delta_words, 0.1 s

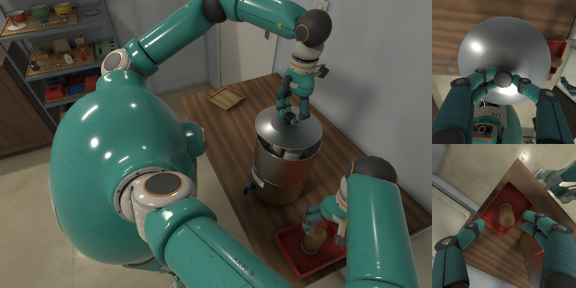R 252 584 239, 0 100 0, -91 0 42, 66, tips 0 -42 145, 12 41 147, -12 41 147. L 190 447 510, 0 100 0, 38 0 -93, 22, tips 0 20 145, 12 -19 147, -12 -18 146. Base. Camera 770, -2 74 68, 100 3 0

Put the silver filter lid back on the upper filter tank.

R right 0 open 1t500500500i500500500m500500500 L right 4 near 8 tipaway 0 close 15t500479491i500518494m500516494 B500500500
